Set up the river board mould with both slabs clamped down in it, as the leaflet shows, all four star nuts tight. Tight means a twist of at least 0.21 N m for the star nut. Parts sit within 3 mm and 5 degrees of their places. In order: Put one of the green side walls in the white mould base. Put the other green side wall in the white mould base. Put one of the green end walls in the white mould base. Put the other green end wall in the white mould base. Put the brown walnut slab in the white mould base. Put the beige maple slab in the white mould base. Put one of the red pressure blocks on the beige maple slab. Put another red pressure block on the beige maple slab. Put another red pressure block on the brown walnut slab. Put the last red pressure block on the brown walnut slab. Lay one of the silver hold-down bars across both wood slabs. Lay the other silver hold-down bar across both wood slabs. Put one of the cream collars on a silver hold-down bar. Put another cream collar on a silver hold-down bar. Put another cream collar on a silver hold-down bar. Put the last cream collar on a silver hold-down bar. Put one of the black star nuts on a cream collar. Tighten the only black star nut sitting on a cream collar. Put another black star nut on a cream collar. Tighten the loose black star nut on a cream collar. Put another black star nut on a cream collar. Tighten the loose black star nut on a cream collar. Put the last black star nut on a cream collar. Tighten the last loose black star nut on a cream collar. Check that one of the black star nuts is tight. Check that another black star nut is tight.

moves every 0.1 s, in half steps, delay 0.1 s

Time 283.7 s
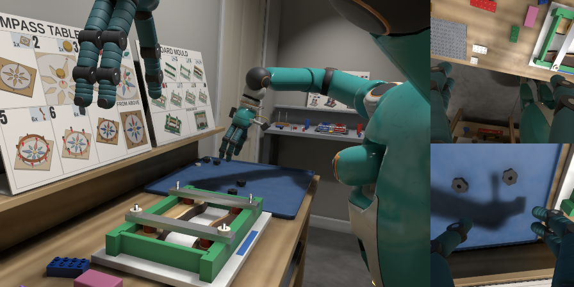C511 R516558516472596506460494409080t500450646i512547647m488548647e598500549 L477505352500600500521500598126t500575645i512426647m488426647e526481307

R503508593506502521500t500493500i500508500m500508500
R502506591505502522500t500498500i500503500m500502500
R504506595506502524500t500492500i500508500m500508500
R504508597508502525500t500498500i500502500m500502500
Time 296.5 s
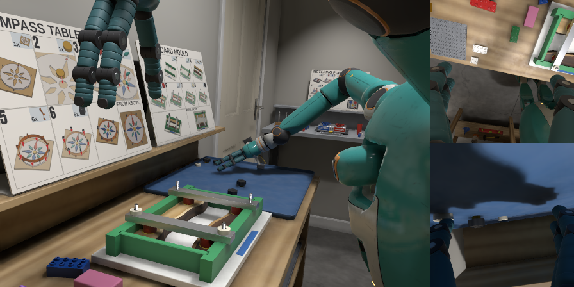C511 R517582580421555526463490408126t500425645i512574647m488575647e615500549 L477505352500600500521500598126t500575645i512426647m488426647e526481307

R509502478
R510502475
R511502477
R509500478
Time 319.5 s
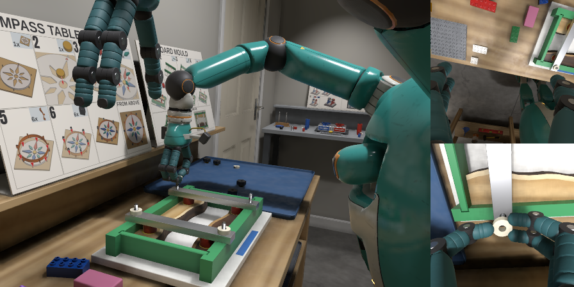C511 R480566464500600500463500407016t500482629i512515630m488514631e540484501 L477505352500600500521500598126t500575645i512426647m488426647e527480307

R499502498
hold
R499502498
R499502498
R500504500
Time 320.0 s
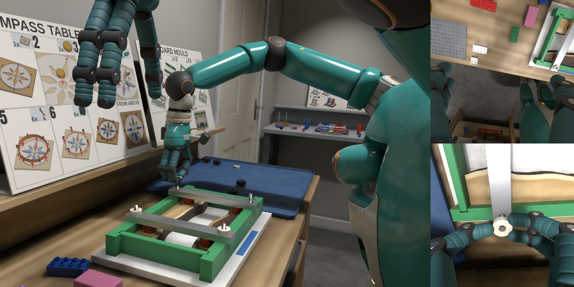C511 R480566464500600500463500407016t500482629i512515630m488514631e540484501 L477505352500600500521500598126t500575645i512426647m488426647e527480307

R500504500
hold
R500504500
hold
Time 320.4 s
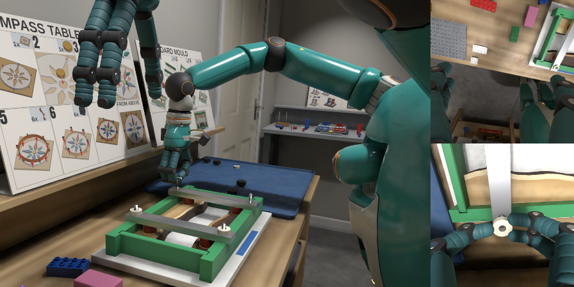C511 R480567464500600500463500407016t500482629i512515630m488514631e540484501 L477505352500600500521500598126t500575645i512426647m488426647e527480307

R500504500
R500504500
R500508500
R500508500
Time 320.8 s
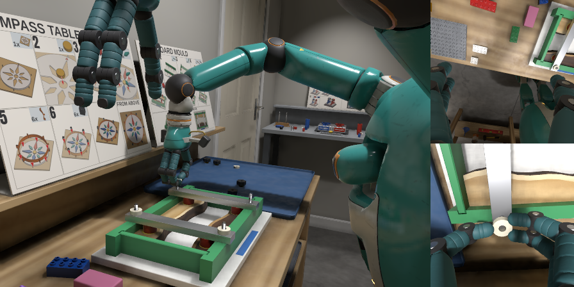C511 R480568464500600500463500407016t500482629i512515630m488514631e540485501 L477505352500600500521500598126t500575645i512426647m488426647e527480307

R500508500
R500508500
R500508500
R500508500
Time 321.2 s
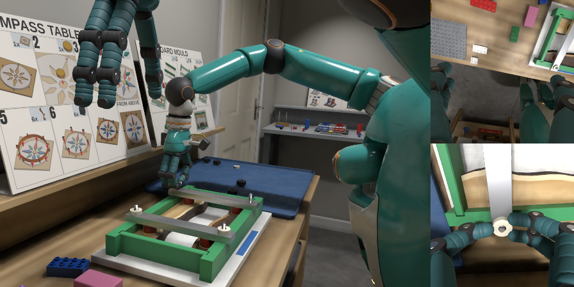C511 R480570464500600500463500407016t500482629i512515630m488514631e540486501 L477505352500600500521500598126t500575645i512426647m488426647e527480307

R500508500
R500506500
hold
hold
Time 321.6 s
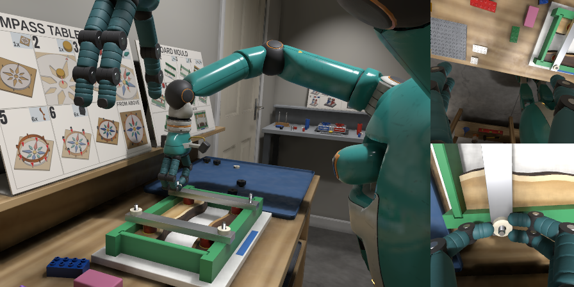C511 R480571464500600500463500407016t500482629i512515630m488514631e539487501 L477505352500600500521500598126t500575645i512426647m488426647e527480307

Rt500502500
Rt500501500i500499500m500499500
Rt500499500i500501500m500501500
Rt500498499i500502500m500502500
Rt500496500i500504500m500504500
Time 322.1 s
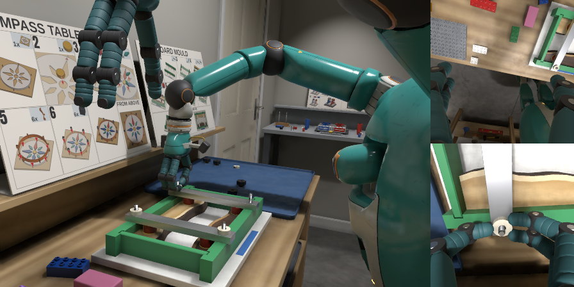C511 R480571463500600500463500407017t500481630i512515631m488515631e539487501 L477505352500600500521500598126t500575645i512426647m488426647e527480307

Rt500495500i500505500m500505500
Rt500494500i500508500m500509500
Rt500496500i500507500
hold
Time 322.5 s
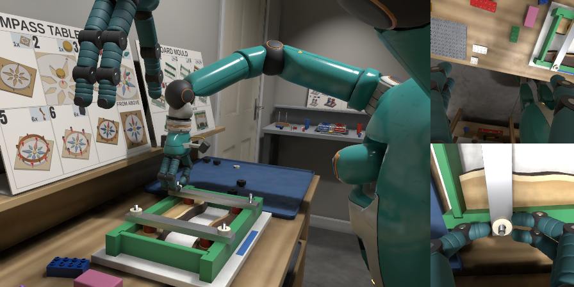C511 R480571463500600500463500407027t500476629i512520631m488520631e539487501 L477505352500600500521500598126t500575645i512426647m488426647e527480307

hold
hold
hold
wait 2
R500494500e501490497
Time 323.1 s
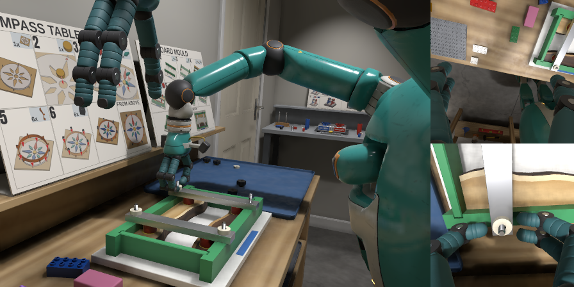C511 R480571464500600500463500407035t500474629i512525631m488525631e539487501 L477505352500600500521500598126t500575645i512426647m488426647e527480307

R500484500
R503466501
R503448505
R512450528
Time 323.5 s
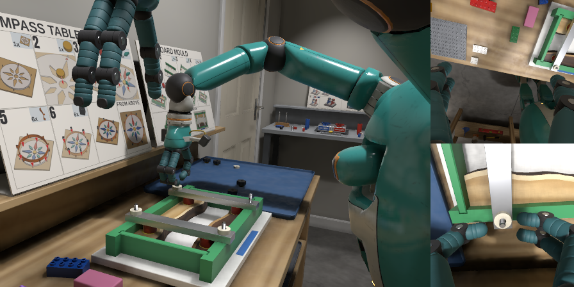C511 R480566464500600500463500407035t500474629i512525631m488525631e540484501 L477505352500600500521500598126t500575645i512426647m488426647e526481307

R518458553e533472537
R526476572
R530490581
R533500586
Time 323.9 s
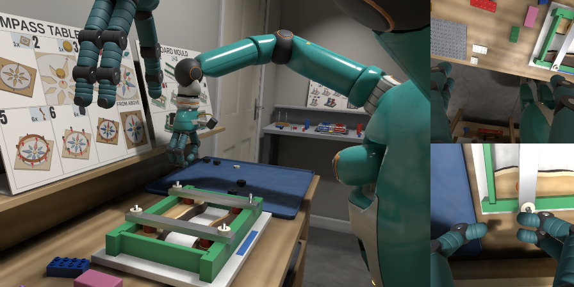C511 R485558476500600500463499407035t500474629i512525631m488525631e547478509 L477505352500600500521500598126t500575645i512426647m488426647e526481307

R533502586e545496553
R533504586
R531502583
R531502587e549502542
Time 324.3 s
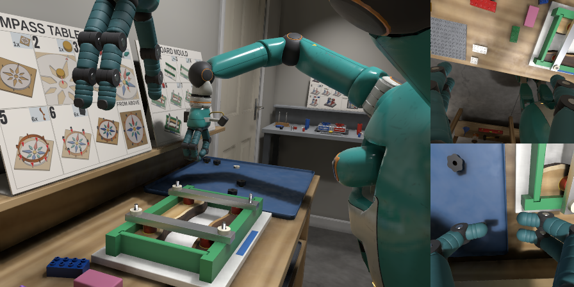C511 R492559495500600499463499407035t500474629i512525631m488525631e557478522 L477505352500600500521500598126t500575645i512426647m488426647e526481307

R534506588
R534504588
R534510588
R529498586
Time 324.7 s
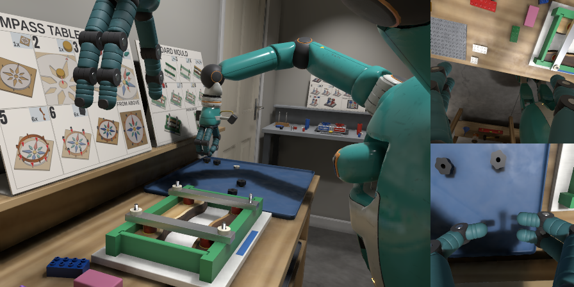C511 R500560515500600499463499407035t500474629i512525631m488525631e568480531 L477506352500600500521500598126t500575645i512426647m488426647e527480307

R529498584e541502524
R529500584
R529500584
R532504585
